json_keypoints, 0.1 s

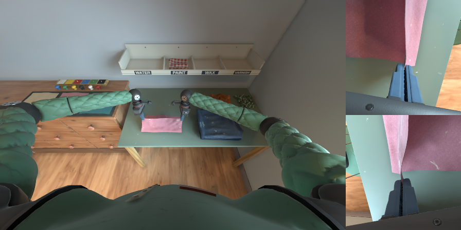R 671 -69 882, -21 11 -97, 97 10 -20, 2. L 678 239 880, -21 -10 -97, -97 9 20, 2. Base. Head 0 52. Camera 141 2 1621, 61 0 -79, 0 -100 0
{"right": {"points": [697.0, -81.9, 998.3, 660.7, -69.9, 884.0, 681.9, -67.8, 879.5]}, "left": {"points": [703.4, 251.3, 996.8, 667.4, 240.3, 882.4, 688.6, 238.3, 878.0]}, "base": [0.0, 0.0, 0.000], "head": [0.001, 0.906]}

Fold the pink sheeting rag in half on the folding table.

{"right": {"points": [725.2, -81.6, 984.7, 680.2, -69.6, 873.6, 699.3, -67.7, 867.9]}, "left": {"points": [732.9, 252.1, 984.3, 688.0, 240.9, 873.1, 707.2, 239.1, 867.4]}}
